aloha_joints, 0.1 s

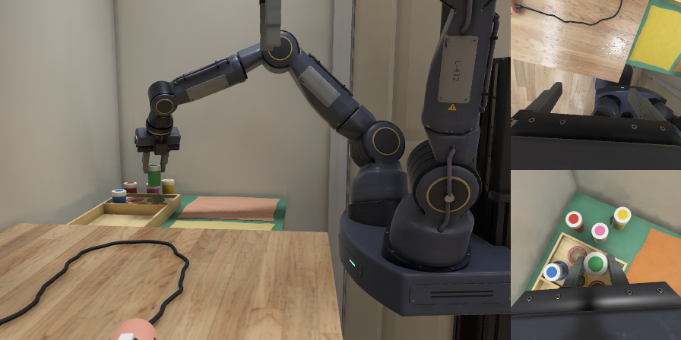R joints -6 46 -14 66 -43 61 84, 635 -357 116, 19 -47 -86, -93 -36 0, 37. L joints -11 5 10 66 -22 115 12, 368 253 416, 0 0 -100, 0 -100 0, 110. Torso joints 481. Base. Camera 434 1077 362, -5 -98 -17, -100 5 0
[-0.185, 0.085, 0.169, 1.154, -0.378, 2.002, 0.212, 1.00, -0.113, 0.798, -0.240, 1.145, -0.758, 1.068, 1.458, 0.34, 0.481, 0.000, 0.000, 0.000]

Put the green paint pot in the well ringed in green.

[-0.185, 0.085, 0.169, 1.154, -0.377, 2.001, 0.212, 1.00, -0.120, 0.821, -0.252, 1.191, -0.767, 1.020, 1.507, 0.28, 0.481, 0.000, 0.000, 0.000]
